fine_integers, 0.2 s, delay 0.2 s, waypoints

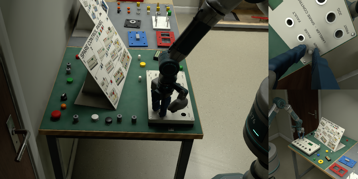R 550 -63 58, 0 0 -100, -57 82 0, 23. Base. Camera 784 797 911, -10 -76 -64, -99 10 4
55035,-6342,5788,9307,-29964,-11,2332,0,0,0

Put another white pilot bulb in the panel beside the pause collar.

54911,-6252,7271,9377,-29919,13,2332,1,0,0
